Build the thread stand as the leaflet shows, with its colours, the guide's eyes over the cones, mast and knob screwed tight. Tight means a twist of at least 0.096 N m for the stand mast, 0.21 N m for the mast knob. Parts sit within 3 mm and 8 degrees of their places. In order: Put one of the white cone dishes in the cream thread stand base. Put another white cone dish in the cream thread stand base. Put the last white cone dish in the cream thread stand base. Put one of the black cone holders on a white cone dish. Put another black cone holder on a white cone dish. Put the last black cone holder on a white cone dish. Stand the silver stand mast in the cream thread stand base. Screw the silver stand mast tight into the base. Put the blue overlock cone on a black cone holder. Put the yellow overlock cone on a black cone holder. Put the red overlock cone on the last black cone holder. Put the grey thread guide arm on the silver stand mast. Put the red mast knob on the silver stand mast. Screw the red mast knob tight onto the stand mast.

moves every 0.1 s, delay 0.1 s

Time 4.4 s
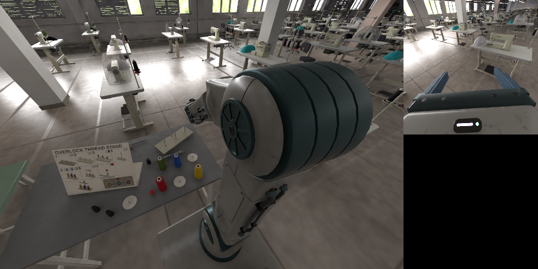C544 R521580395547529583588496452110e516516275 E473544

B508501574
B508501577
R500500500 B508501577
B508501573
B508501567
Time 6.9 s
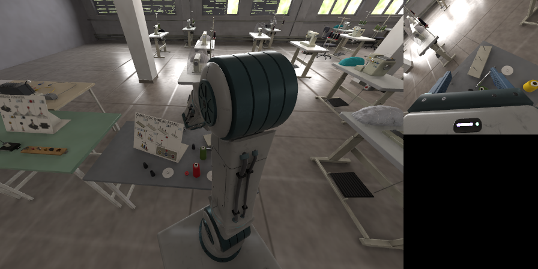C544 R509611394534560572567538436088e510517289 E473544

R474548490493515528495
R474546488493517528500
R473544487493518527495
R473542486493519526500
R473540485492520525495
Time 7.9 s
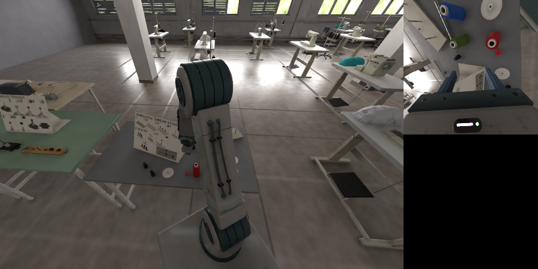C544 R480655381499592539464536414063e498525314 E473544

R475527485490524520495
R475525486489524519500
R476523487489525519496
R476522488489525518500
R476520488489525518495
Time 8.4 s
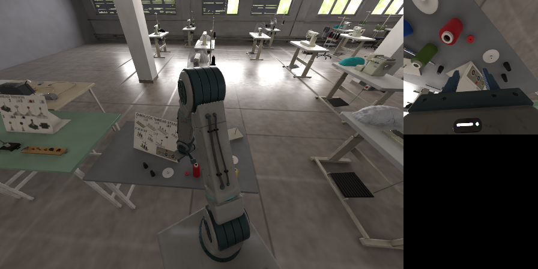C544 R467669373480594527421501438054e497532326 E473544

R477518490488525517500
R479517490487525516497
R479516492487526516500
R479514493488526516500e507518522
R480513494488526515500e507519521
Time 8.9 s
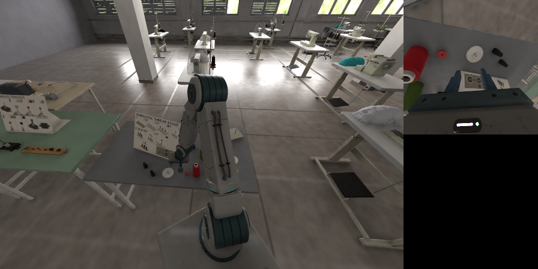C544 R455678368463591520407465485046e501541339 E473544

R482513494487526515500e510521521
R483512496486526515500e513522522
R484511497486526515500
R485510499486526514500
R487510500486526514500
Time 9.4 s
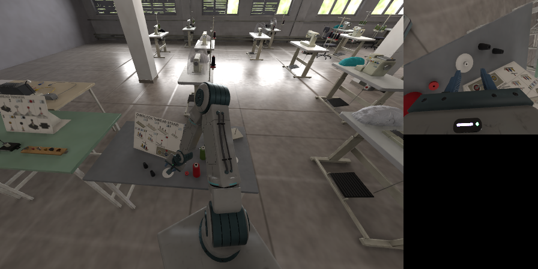C544 R445685366449584520426445538046e506552350 E473544

R488509501486526514500
R489509501486526513500
R490508502486526513500
R491508503486526514500
R493508505486527514500
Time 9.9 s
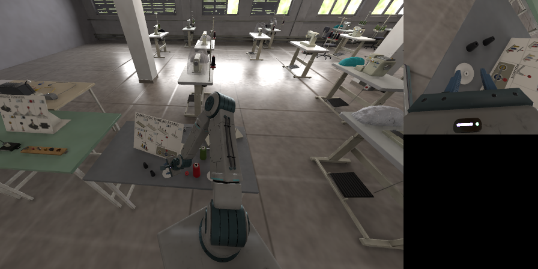C544 R439689367440576527469448579046e515566360 E473544

R494508505486527514500
R495507505486526513500
R497507506486526513500e517533509
R499507507487526514500e519536508
R500508507487526514500
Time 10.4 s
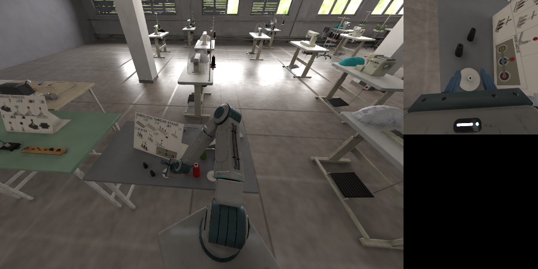C544 R436693370438569538523470592046e525583366 E473544

R502508508487526514500
R503507507488525513500
R503505505491520510500
R502504503494513507500
R501502502497506503500
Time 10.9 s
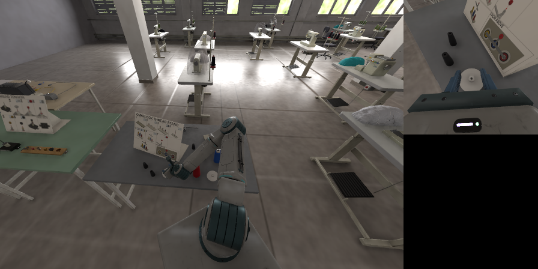C544 R438697373442565550564498577046e535602369 E473544

R501501501499502501500
hold
hold
hold
R499504499
R499510499
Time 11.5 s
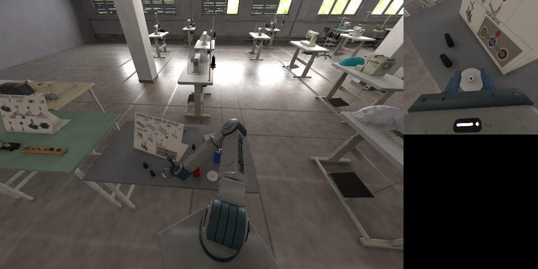C544 R438697374443565551567500575046e536605368 E473544

R498518500
R497522501
R496519502
R496514502
R498508502
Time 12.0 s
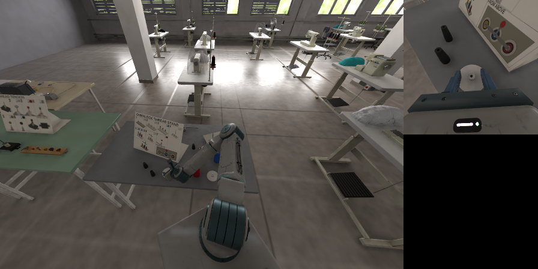C544 R437706374443565551567500575046e535613369 E473544

R499504502
hold
hold
R500500500500500500460
R500500500500500500460
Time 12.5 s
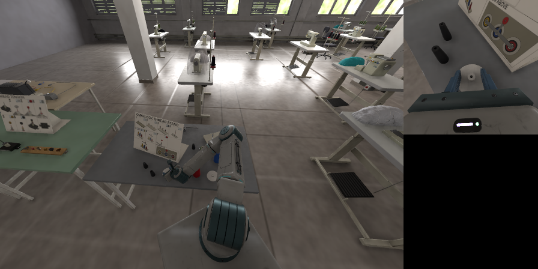C544 R436708375443565551566500575046e534615369 E473544

R500500500500500500460
R500500500500500500483
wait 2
R501495500
R501488500
R505475503500502500500
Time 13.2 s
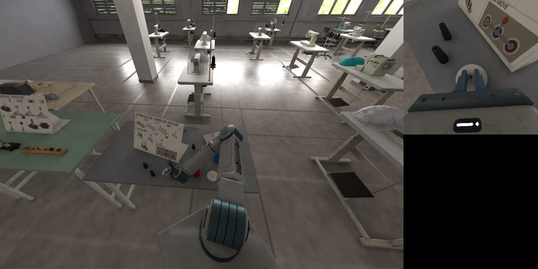C544 R436707375443565551566500575016e534615369 E473544

R509464508500504500500
R515456513500507500500
R520453517500510500500
R525452520500512500500e515449488
R527454522500513500500
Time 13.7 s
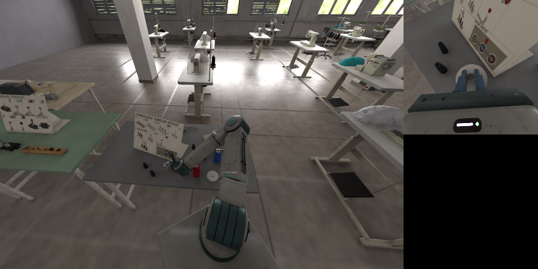C544 R442689380448565556574500568016e540597367 E473544

R530458525500514500500
R534463527500515500500
R538469531501516500500
R541475533501517500500
R544483535500517500500
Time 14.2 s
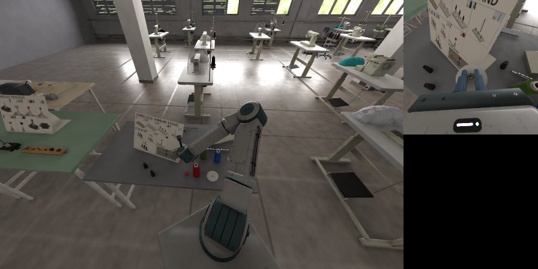C544 R459668393464565568589500546016e548575357 E473544

R546489536500517500500
R547495536500517500500
R547499537500517500500
R547503536500517500500
R547506536500516499500
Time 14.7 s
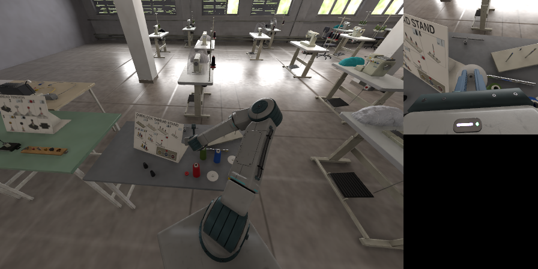C544 R483663412487565575599501517016e556568350 E473544

R546511535500515499500e509513501
R545515534500514500500
R543520532501513500500
R539523529501512500500
R530526523500509500500
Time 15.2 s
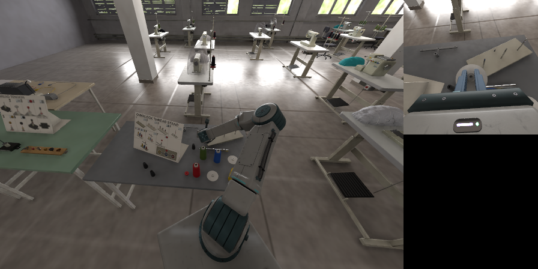C544 R508669431508565576599500490016e561575351 E473544

R521526516500506500500
R511520508
R504513503500502500500
R500506500
hold
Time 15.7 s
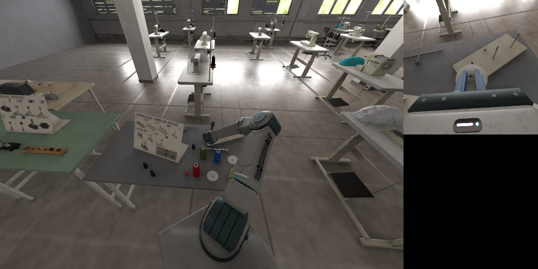C544 R518680438515565575598500479016e562585354 E473544

hold
hold
R501500505
R503500511
R506501519
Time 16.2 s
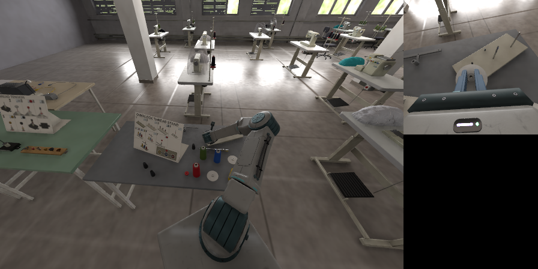C544 R518681440516565575598500479016e562586355 E473544

R507503524
R507504525
R506504522
R504505514
R501507506
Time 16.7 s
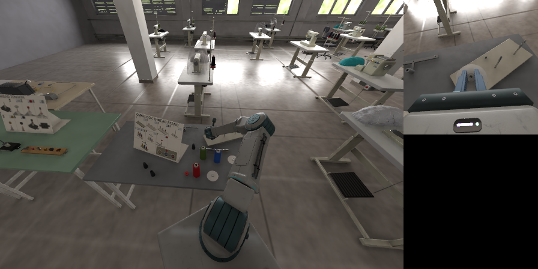C544 R522683451516565574598500479016e559589357 E473544

R500507502
R501505501
R500504500
R500503500
hold
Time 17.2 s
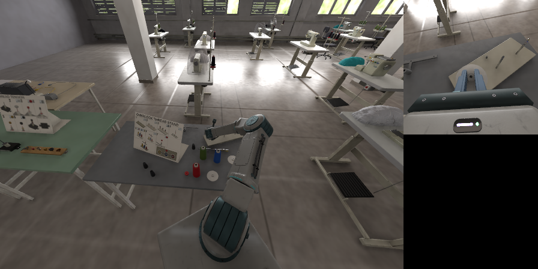C544 R522686452516565575598500479016e559592358 E473544

hold
hold
R500505499
R500511500
R500520500
R500526500
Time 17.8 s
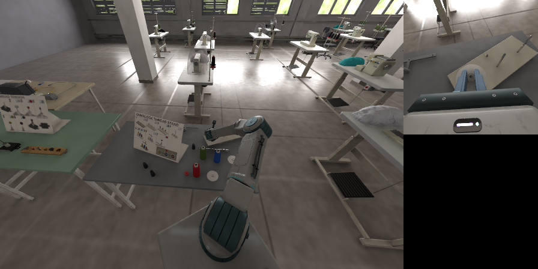C544 R522689452516565575598500479016e559594359 E473544

R500529500
R500527500
R500521500
R500514500
R500508500
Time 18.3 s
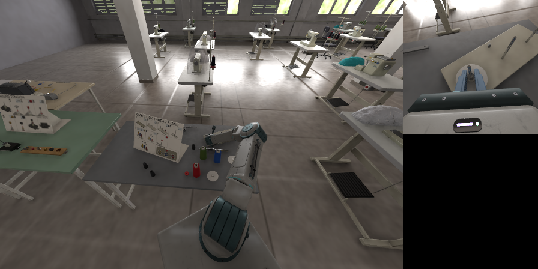C544 R522703452516565575598500479016e558605361 E473544

R500504500
hold
R500502500500500500526
hold
hold
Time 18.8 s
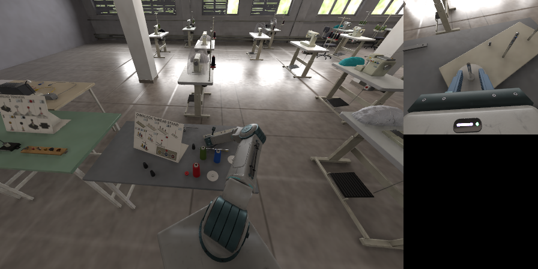C544 R522704452516565575598500479042e557607361 E473544

hold
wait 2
R499495497
R499489494
R499478489500499500500
R501469483500497500500e515473489
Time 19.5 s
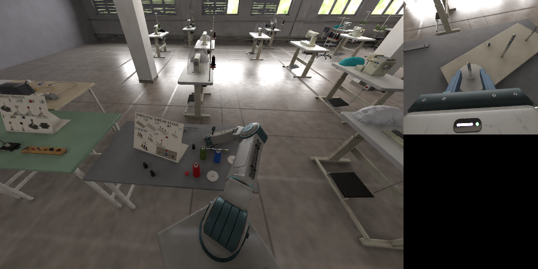C544 R522701451516565575598500479042e558605361 E473544

R505460478500495500500e522464482
R511456476500493500504
R516456475500490500500
R520460473500487500500
R526467469500485500500
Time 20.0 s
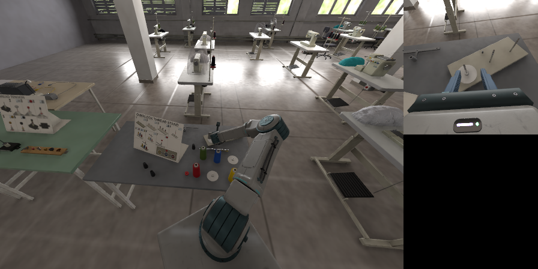C544 R526680438506564576600500492046e569586350 E473544

R530475465500484500500
R532484462500484500500
R533493461500484500500
R534503460500484500500
R533511461500483500500
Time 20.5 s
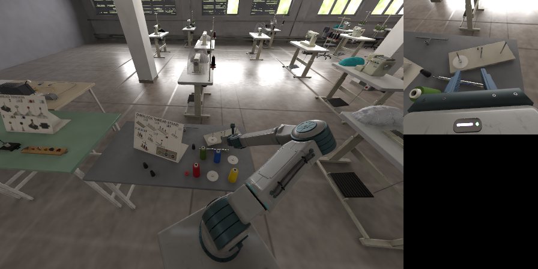C544 R542671419485564575598500520046e587573325 E473544

R531521463500484500500
R528530466500485500500
R524538472500487500500
R520541477500489500500
R513539486500491500500
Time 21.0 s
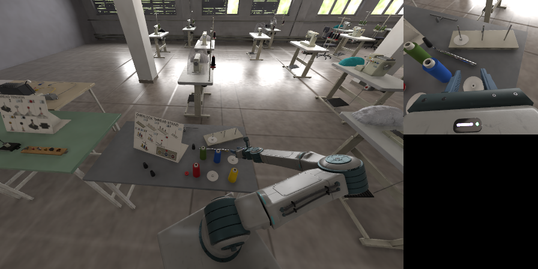C544 R557685402466564569589500545046e604588302 E473544

R507534493500494500500
R502524499499497500500
R499514501
hold
R500501501
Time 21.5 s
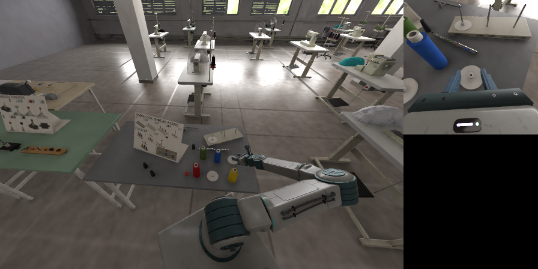C544 R559698399460564565585500552046e607603298 E473544

hold
hold
hold
R499505501
R497510503
R495516506
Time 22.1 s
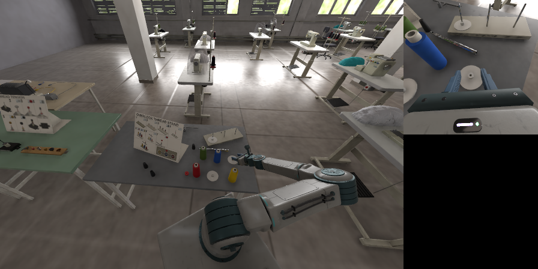C544 R559699399460565565585500552046e607604299 E473544

R494519508
R495518507
R496513505
R498508503
R499504501
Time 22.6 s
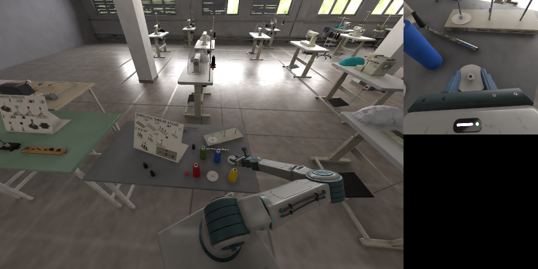C544 R557707402460565565585500552046e606612303 E473544

hold
R500500500
R500500500500500500460
R500500500500500500460
R500500500500500500460
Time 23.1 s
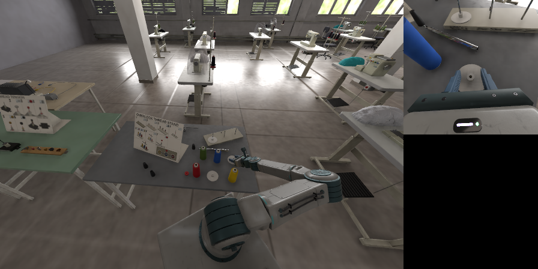C544 R556709403460565565585500552046e606613304 E473544

R500500500500500500483
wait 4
R500495500
R500489501
R501478504500502500500
R501467508500504500500
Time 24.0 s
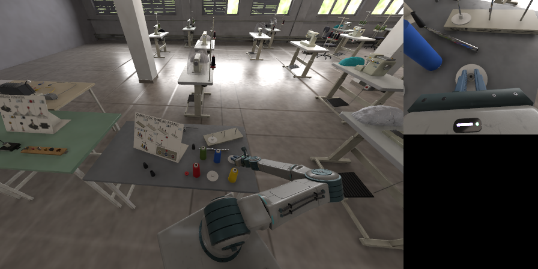C544 R557707403460565565585500552016e606611304 E473544

R504459514500508500500
R506456521500511500500
R508458528501514500500
R510463535501516500500
R512472541500518500500e477468532
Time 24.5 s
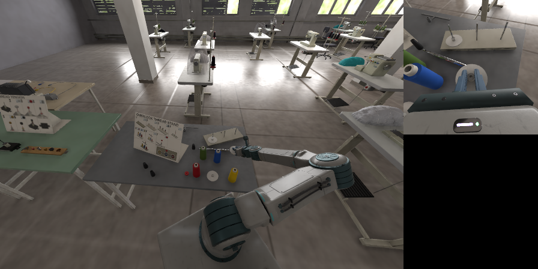C544 R559686412471564571593500537016e603592309 E473544

R513481545500518500500e472473539
R514490548500518500500e471485542
R515495550500518500500e470493542
R514498550500517499500
R513500547500514499500
